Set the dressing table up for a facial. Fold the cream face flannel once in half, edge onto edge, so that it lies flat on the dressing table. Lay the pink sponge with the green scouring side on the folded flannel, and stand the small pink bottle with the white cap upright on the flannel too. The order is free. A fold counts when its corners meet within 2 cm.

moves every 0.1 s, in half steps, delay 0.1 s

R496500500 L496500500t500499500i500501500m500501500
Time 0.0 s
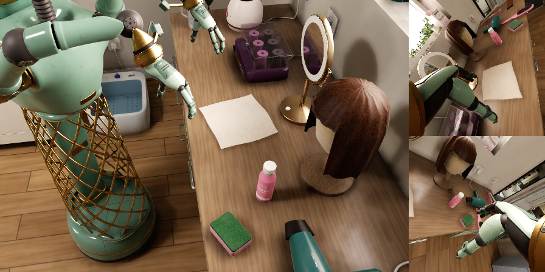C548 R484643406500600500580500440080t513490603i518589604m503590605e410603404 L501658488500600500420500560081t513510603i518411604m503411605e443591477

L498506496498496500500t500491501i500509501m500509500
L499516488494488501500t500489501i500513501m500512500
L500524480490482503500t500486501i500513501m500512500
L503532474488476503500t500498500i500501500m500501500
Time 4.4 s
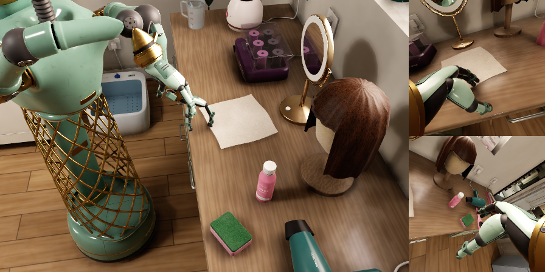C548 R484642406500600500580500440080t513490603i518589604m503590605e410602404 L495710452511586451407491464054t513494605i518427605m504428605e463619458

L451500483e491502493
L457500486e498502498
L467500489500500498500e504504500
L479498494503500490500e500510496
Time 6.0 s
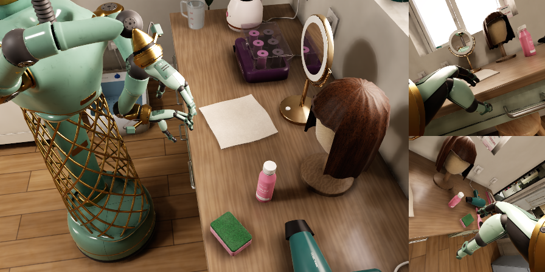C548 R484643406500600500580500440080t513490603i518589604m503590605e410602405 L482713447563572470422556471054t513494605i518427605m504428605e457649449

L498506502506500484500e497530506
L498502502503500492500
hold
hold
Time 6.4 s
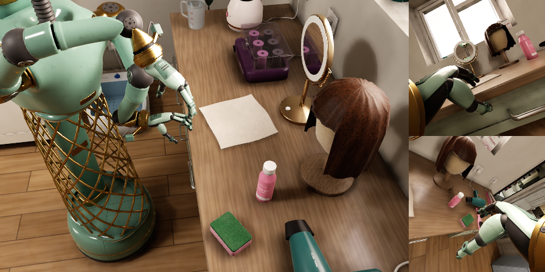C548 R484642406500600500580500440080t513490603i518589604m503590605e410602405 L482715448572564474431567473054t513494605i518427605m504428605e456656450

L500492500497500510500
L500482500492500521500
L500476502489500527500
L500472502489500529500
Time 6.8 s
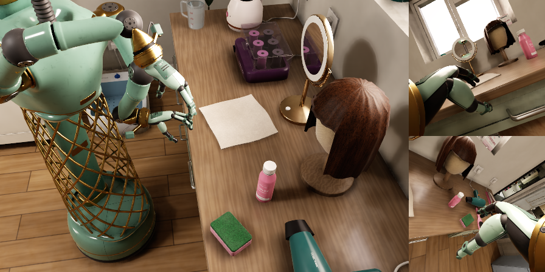C548 R484643406500600500580500440080t513490603i518589604m503590605e410602404 L482713447567569472425560472054t513494605i518427605m504428605e458651450

L502472502489500529500
L508474503487500529500
L523480508487500531500
L543486516489500531500
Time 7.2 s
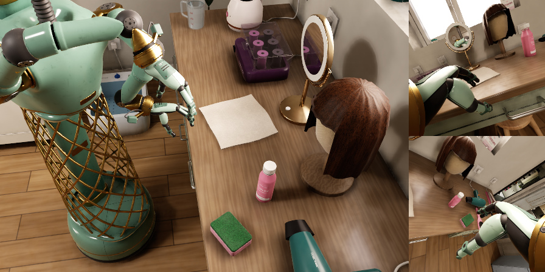C548 R484643406500600500580500440080t513490603i518589604m503590605e410602404 L483707447549580465414539467054t513494605i518427605m504428605e465637454

L556490522489500531500
L564492525487500531500
L566492525487500529500
L562496524489500529500
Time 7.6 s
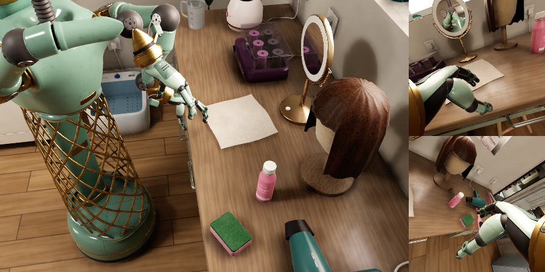C548 R484643406500600500580500440080t513490603i518589604m503590605e410602404 L494705451528586457407513465054t513494605i518427605m504428605e475622470

L552512521491500525500
L539526516494500517500
L517530508497500508500
L502526502
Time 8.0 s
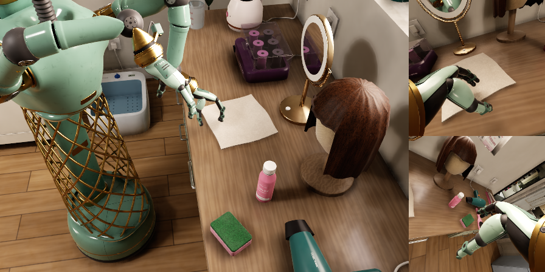C548 R484642406500600500580500440080t513490603i518589604m503590605e410602404 L506708456511586451406492465054t513494605i518427605m504428605e481618486

L496514500
L496504500
hold
hold
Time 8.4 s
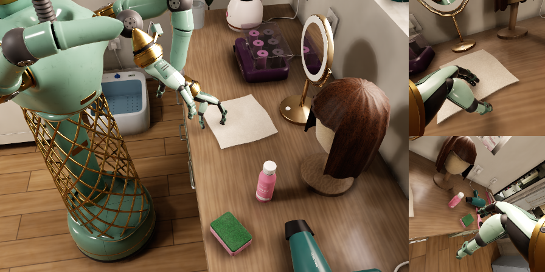C548 R484642406500600500580500440080t513490603i518589604m503590605e410602404 L507711456511586451407492465054t513494605i518427605m504427605e482622486

L483502494
L467504487
L455504483m499500501
L448502481
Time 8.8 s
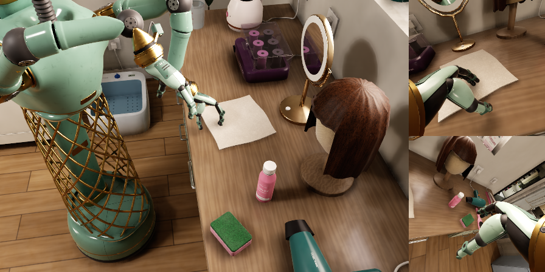C548 R484643406500600500580500440080t513490603i518589604m503590605e410603404 L504711455512586451407493465055t513494605i518427605m504426605e482622484

L446502478m498502501
L446504480m498503500
L446504480m498504500
L448504481m498505500
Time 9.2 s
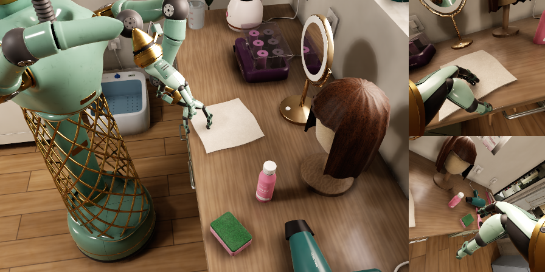C548 R484642406500600500580500440080t513490603i518589604m503590605e410602404 L493711451512586451407493465056t513494605i518427605m504425606e480623478

L453504483
L461504486500500502500
L473502491503498494500m499504500
L482500496506500484500
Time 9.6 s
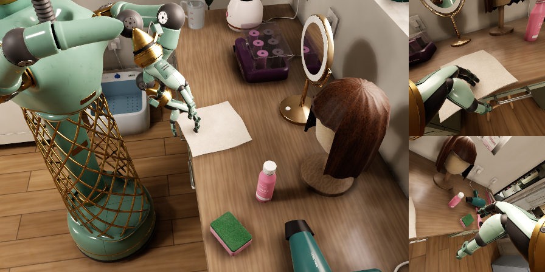C548 R484643406500600500580500440080t513490603i518589604m503590605e410603404 L484711447512586451407493465055t513494605i518427605m503427605e477626471

L488498501510500477500
L488496501513500471500
L490500501511500467500m501499500
L492506501512500465500m501498500
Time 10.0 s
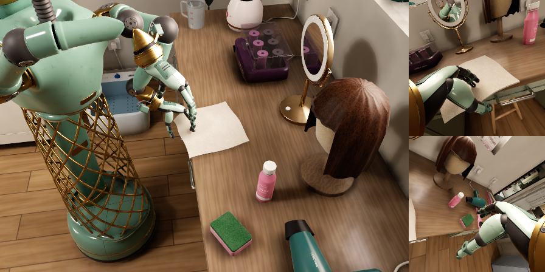C548 R484643406500600500580500440080t513490603i518589604m503590605e410602405 L482711447527586457407511465053t513494605i518427605m502430605e472630462

L494512499513500467500m501497500
L496514500513500467500
L496514500513500467500
L496512502511500467500
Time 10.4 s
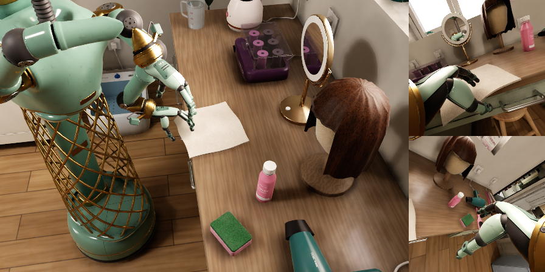C548 R484642406500600500580500440080t513490603i518589604m503590605e410602405 L482713447549580465414538467054t513494605i518427605m503428605e464642453

L496512502511500469500
L496512500511500473500e484548498
L496510500508500479500e493542505
L498508502506500483500e495532506
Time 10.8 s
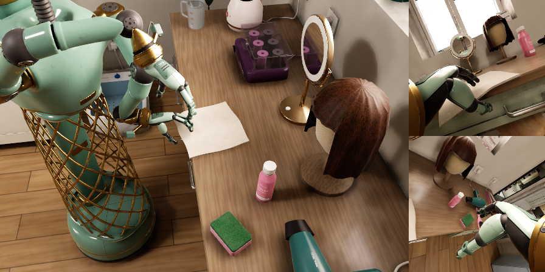C548 R484642406500600500580500440080t513490603i518589604m503590605e410603405 L482715447567569472426560472054t513494605i518427605m503427605e458654451

L500504502503500490500
hold
L498500502
hold
hold
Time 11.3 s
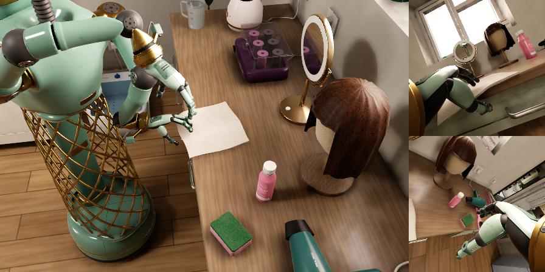C548 R484643406500600500580500440080t513490603i518589604m503590605e410603405 L482716447572564474431567473054t513494605i518427605m503427605e458658451

hold
hold
L500500502
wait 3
L501498506502502500500t500496500i500505500m500505500
L505498511
L507496509500502500500t500496500m500505500
L503494506t500496500i500505500m500505500
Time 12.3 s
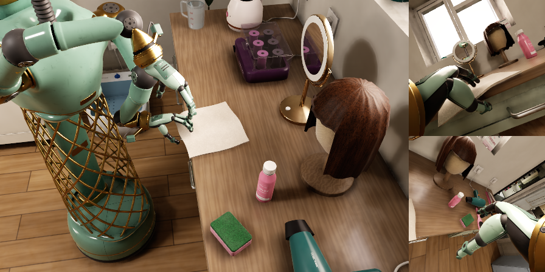C548 R484643406500600500580500440080t513490603i518589604m503590605e410603405 L483716448572565474430567475048t513492605i518431605m503431605e458658452

Lt500496500i500505500m500505500
L500496502t500496500i500505500m500505500
L500494500t500496500i500505500m500505500
L498496500t500496500i500506500m500505500
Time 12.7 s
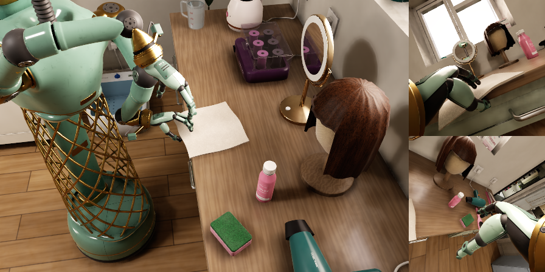C548 R484643406500600500580500440080t513490603i518589604m503590605e410603405 L484715449571565473430567475038t513487605i518436605m503436605e459657452

L498496502t500495500i500505500m500505500
L498496502t500495500i500506500m500505500
L498496500t500495500i500506500m500505500
L498496500t500495500i500506500m500505500
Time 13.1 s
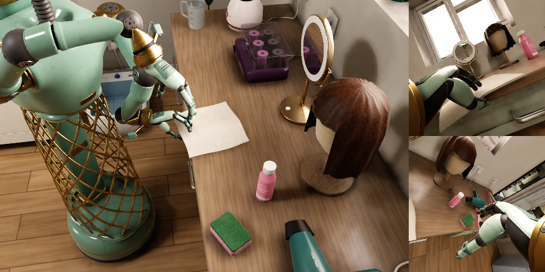C548 R484643406500600500580500440080t513490603i518589604m503590605e410603405 L484714449571565473430567475027t513482605i518443606m503442605e459656452

L498496502t500495500i500506500m500505500
L498496502t499495500i500506500m500505500
L498494502t499495500i500506500m500505500
Lt500494500i500506500m500505500
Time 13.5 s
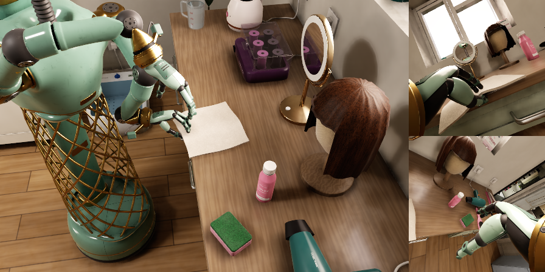C548 R484643406500600500580500440080t513490603i518589604m503590605e410603405 L484713449571565473430567475015t513477605i518450606m503449605e459655452

L498496500t500494500i500507500m500505500
Lt500494500i500507499m500506500
L498498502t500494500i500507498m500506500
Lt500493499m500506499
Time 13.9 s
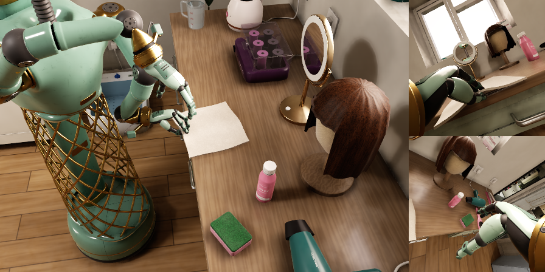C548 R484643406500600500580500440080t513490603i518589604m503590605e410603405 L484712449571565473430567475003t513471605i518456606m503455606e460655451

Li500504499
Lt500490497i499507497
Lt501485495i498511496m501505497
L500498500t501481493i498513495m501506497
L502492502497498508500
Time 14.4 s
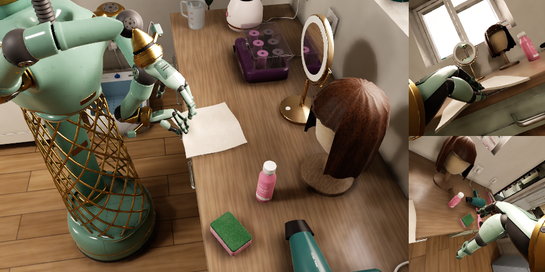C548 R484643406500600500580500440080t513490603i518589604m503590605e410603405 L484712449572564473430567475000t513471606i518458605m503458606e460655451

L506484505492496517500m500506497
L512478505489494525500
L516476506489494529500
L521478508487494529500
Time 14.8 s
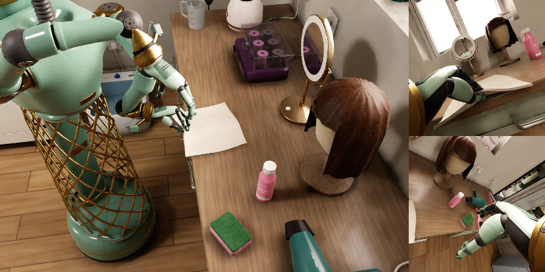C548 R484643406500600500580500440080t513490603i518589604m503590605e410603405 L485709449564572472423557470000t511470605i516458605m503458606e464647453

L525482511487492529500
L527484511487492529500
L529484511485492529500
L537488516485494531500
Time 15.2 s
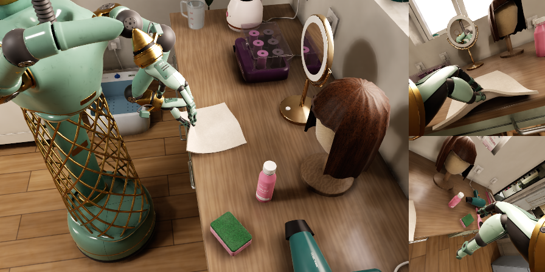C548 R484643406500600500580500440080t513490603i518589604m503590605e410603405 L491705451548582467415534461000t511471605i515458605m503459606e472632462

L542492518485496531500
L550496519485500529500
L556502520485502529500
L562506522487504529500
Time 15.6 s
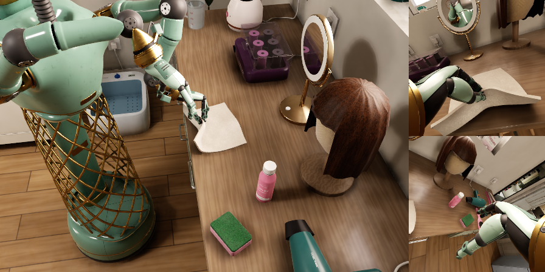C548 R484643406500600500580500440080t513490603i518589604m503590605e410603404 L500704454528586458411508456000t511471605i515458605m503459606e479621479

L564510525487506527500
L564514523490510521500
L560518520492514515500
L546518519495514510500
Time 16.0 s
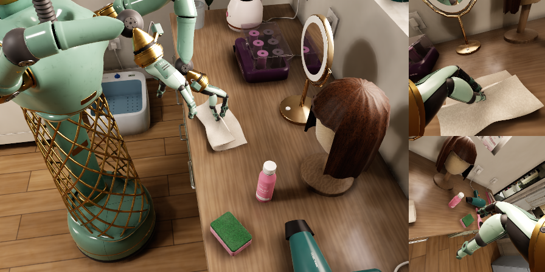C548 R484642406500600500580500440080t513490603i518589604m503590605e410603404 L514706459508586449409486461000t511471606i515459605m503459606e482619497

L531514513497510506500
L516508506500506502500
L502502502
hold
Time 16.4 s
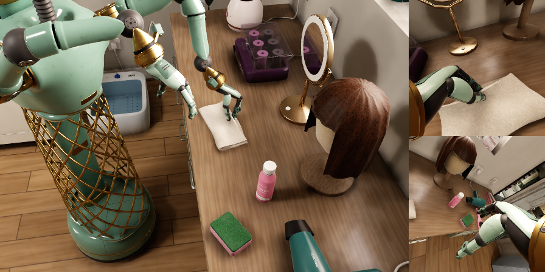C548 R484643406500600500580500440080t513490603i518589604m503590605e410603404 L523710462499585447407479469000t511471606i515459605m503459605e484622502

hold
hold
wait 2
L496498500
hold
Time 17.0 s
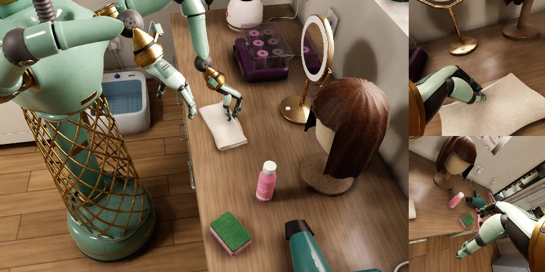C548 R484643406500600500580500440080t513490603i518589604m503590605e410603404 L522710462499585447407480469000t511471606i515459605m503459605e484622502

hold
L496498500
Lt503487496i501506498m500500499
L496496500t502499498i502493500m500490499
L496494500t502507499i502486501m500486500
L498492500t501509499i501484500m500486500
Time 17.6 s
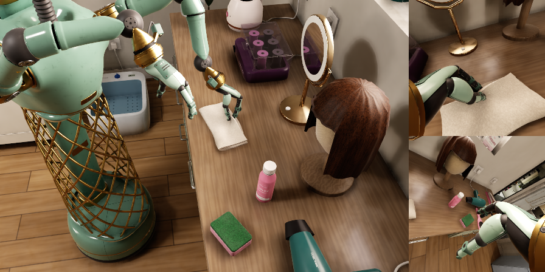C548 R484642406500600500580500440080t513490603i518589604m503590605e410603404 L522709462499585447407480469003t512471605i517456605m503454605e484622502

L502488502i501487500
L504480502t500504500i500495499
L504472502i500499500
L504464502
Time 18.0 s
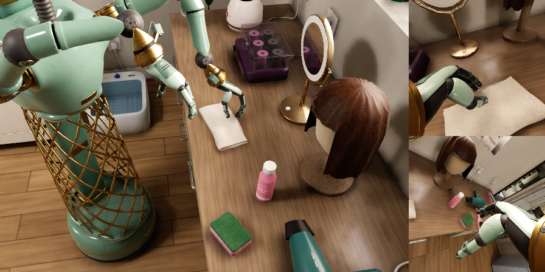C548 R484643406500600500580500440080t513490603i518589604m503590605e410603404 L523706462499585447407480469024t513479604i518442605m503443605e483619501

L502458502
L498472502
hold
hold
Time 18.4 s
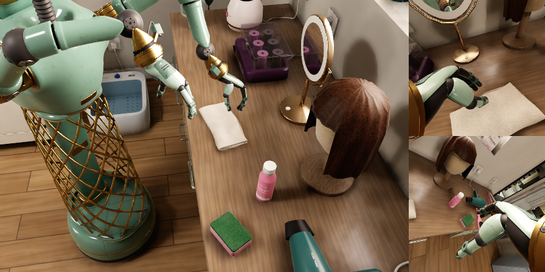C548 R484642406500600500580500440080t513490603i518589604m503590605e410603404 L524699462499585447407480469025t513480604i518442606m503442605e479613501

hold
Le504506500
L496498500e507512513
L496498500e508516523
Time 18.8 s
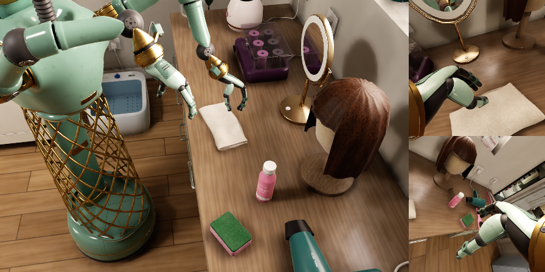C548 R484643406500600500580500440080t513490603i518589604m503590605e410603404 L524699462499585447407480469025t513480604i518442606m503442605e480613501

Le507520527
Le507524531
Le509528533
Le509534533
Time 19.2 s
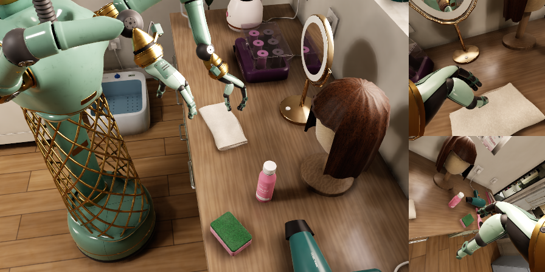C548 R484642406500600500580500440080t513490603i518589604m503590605e410603404 L524699462499585447407480469025t513480604i518442606m503442605e481617509

Le506536535
Le504540535
Le503542532
L496500500e501542528
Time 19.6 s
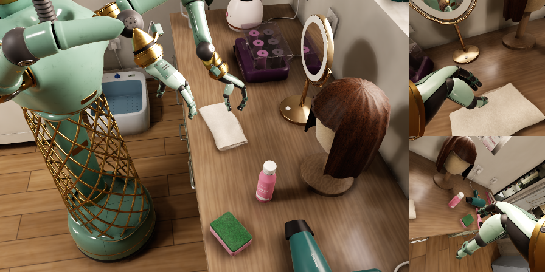C548 R484643406500600500580500440080t513490603i518589604m503590605e410602404 L524699462499585447407480469025t513480604i518442606m503442605e482624518

Le502542520
Le500540518
R496502498498498500500 L496496502t500504500i500496500m500496500e498534516
R501506494492492499500 L493484507496500500500t500512500i500488500m500487500e492522523
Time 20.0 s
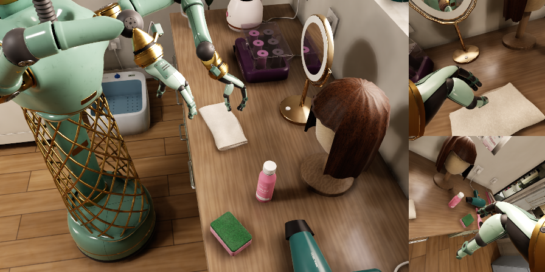C548 R484643406500600500580500440080t513490603i518589604m503590605e410603404 L524699462499585447407480469025t513480604i518442606m503442605e481634524

R505512486484486498500 L493470513494500497500t500520500i500480500m500481501
R510518483478480500500 L490460517492502495500t500524500i500476500m500477501
R512522479476474500500 L488454519490502495500t500519499i500484499m500481499
R512522479474474499500 L488454523490502495500i500491499m500489499
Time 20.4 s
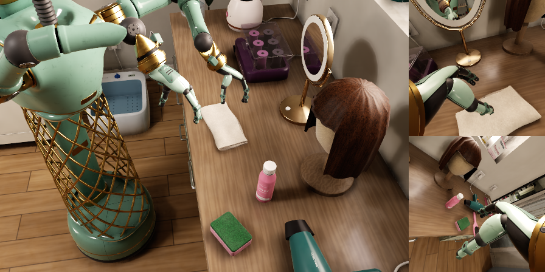C548 R486646402500599487587493452080t513490603i518589604m503590605e410603404 L523692465500582443406480471071t513502605i518418606m503420606e478637531

R512522477474474499500 L485456525489502493500i500496499
R512522477474474499500 L485458529487502493500
R512520477474474499500 L485460531487502493500
R512522479474474499500 L482462534487502493500
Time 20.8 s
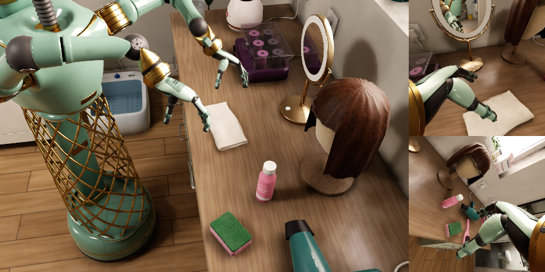C548 R490650397505594467595485473080t513490603i518589604m503590605e411605402 L521682471504577436405483474081t513508604i518414605m503413605e470642541

R512524477474474499500 L482464536485502490500
R512522477474474499500 L482464536485502490500
R512522477474474499500 L482464536485502492500
R512522477474474497500 L482466536483502492500
